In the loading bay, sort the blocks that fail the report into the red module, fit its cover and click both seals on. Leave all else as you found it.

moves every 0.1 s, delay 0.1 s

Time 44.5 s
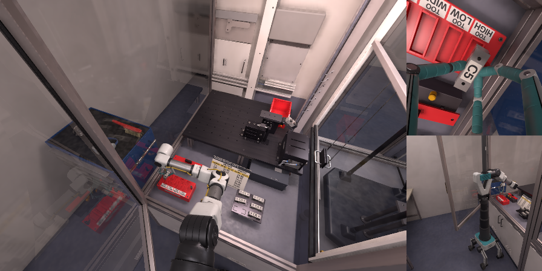C549 R429789407486599500410487541014t500481697i503510695m496510695e518717357 E420549

R499519498
hold
hold
hold
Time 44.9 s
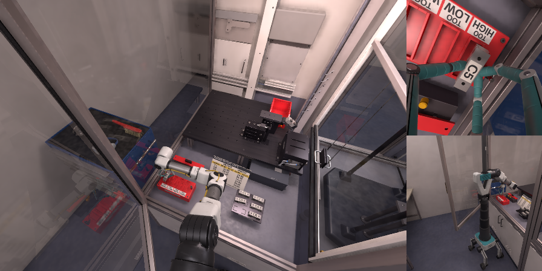C549 R427795408485599500409486540014t500481697i503510695m496510695e515719356 E420549

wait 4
R502496498
hold
hold
hold
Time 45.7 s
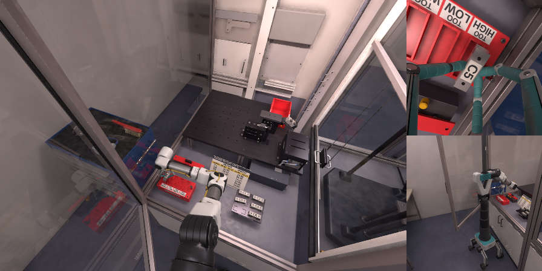C549 R427795408485599500410486540014t500481697i503510695m496510695e516719356 E420549

hold
R503498497500499501500
R505499495
R506501495501499501500
R504501496
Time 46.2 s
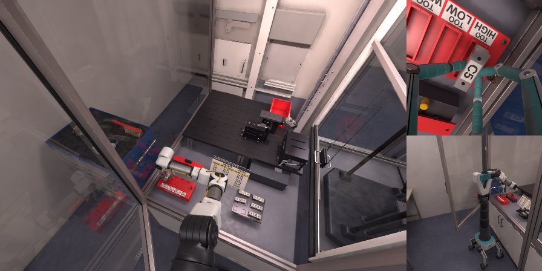C549 R428796407484599500409485539014t500481697i503510695m496510695e517720355 E420549

R502501498
R501500499
R501500499
R501500499
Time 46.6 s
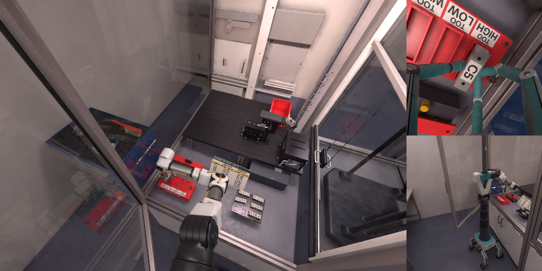C549 R429797407484599501409485539014t500481697i503510695m496510695e518720355 E420549

R502499498
R504499499
R504499499
R503500500
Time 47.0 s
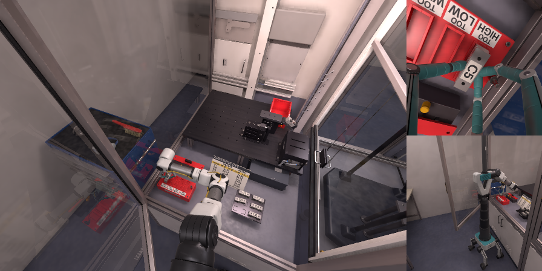C549 R429798407484599501409485539014t500481697i503510695m496510695e518720355 E420549

R500501500499500497500
R498503500498499493500
R495504499499499488500
R494504499500500486500
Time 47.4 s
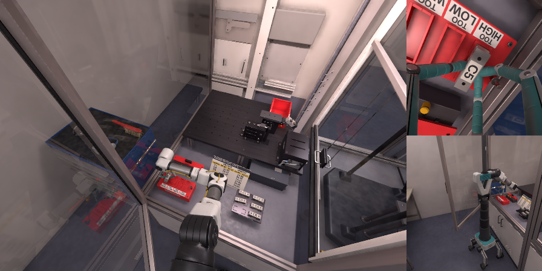C549 R429800407490599499408491539014t500482697i503510695m496510695e513719357 E420549

R496502498501500489500
hold
hold
hold
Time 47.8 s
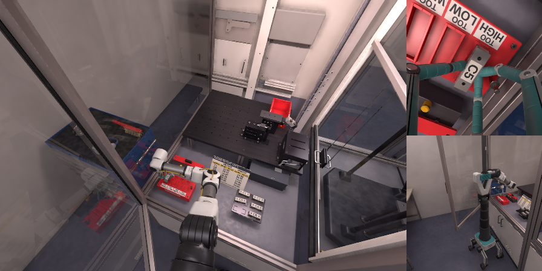C549 R428801407500600500408500539014t500482697i503510695m496510695e508718359 E420549

hold
R501498499t500528489i475479485m525480485
R501497499t500510497i491493496m509493496
Rt500499500i501500500m499500500
R500494499t500499500i501501500m499501500
R500487499t500499500i501501500m499501500
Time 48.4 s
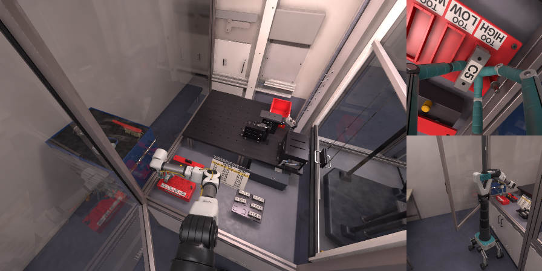C549 R428801407500600500408500539016t500480697i504511695m495511695e508718359 E420549

R501477498t500499500i501500500m499500500
R506462497500501500500t500496500i507502500m493502500
R515452495500504500500t500493501i514503502m487502502
R535456490500509500500i514502503m487502503
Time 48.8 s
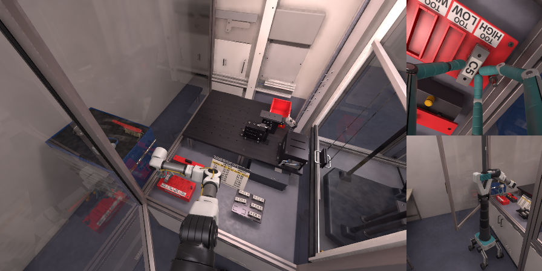C549 R429795407499600500408499539023t500477697i508513696m492513696e509716360 E420549

R556469485500515500500t500498502i510500503m490501503
R573484481500520499500t500501501m495500502
R581493480499522499500i503500501m497500501
R584497480499523499500
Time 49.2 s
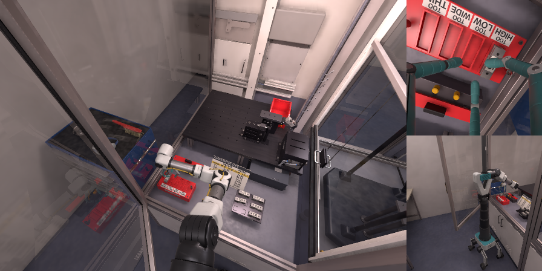C549 R446783403499600501416499554042t500472699i523514699m477514699e528718352 E420549

R585499480499523499500
R586499479500523499500
R585500479500523499500
R585500479500523499500
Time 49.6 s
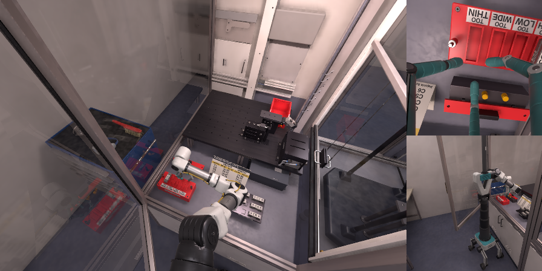C549 R470783397499600500430499572043t500472699i524514700m476514699e542722339 E420549

R584500479500523499500
R583500479500523499500
R583500479500523499500
R583500480500523499500
